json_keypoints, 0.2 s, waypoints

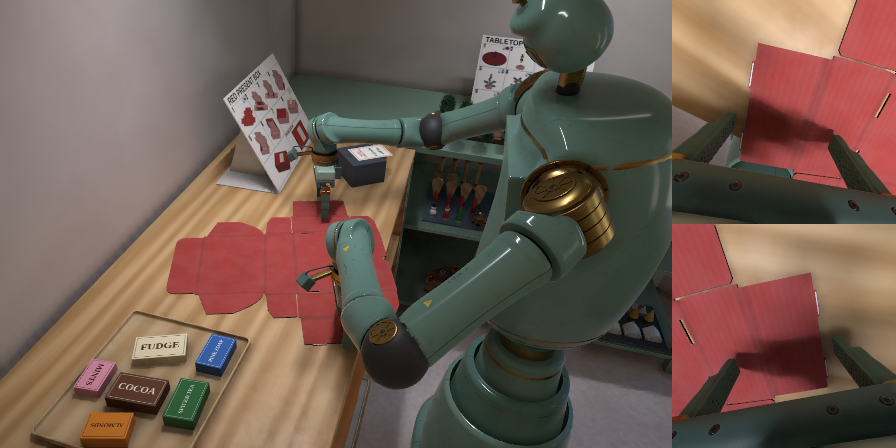R 555 -249 826, -2 5 -100, 35 -94 -6, 110. L 395 164 824, 2 -7 -100, 36 -93 7, 110. Base. Camera 255 945 1597, 17 -81 -56, -97 -25 5
{"right": {"points": [556.5, -255.8, 945.3, 531.9, -188.6, 829.2, 577.3, -309.9, 821.9]}, "left": {"points": [393.4, 172.8, 943.6, 418.8, 103.9, 828.6, 371.8, 224.4, 819.2]}, "base": [0.0, 0.0, 0.000]}

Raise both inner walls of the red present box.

{"right": {"points": [555.1, -251.6, 937.4, 530.7, -185.8, 820.3, 576.6, -307.3, 814.6]}, "left": {"points": [394.4, 170.0, 936.0, 419.1, 103.3, 819.6, 372.4, 224.4, 812.8]}, "base": [-0.1, 0.0, 0.000]}
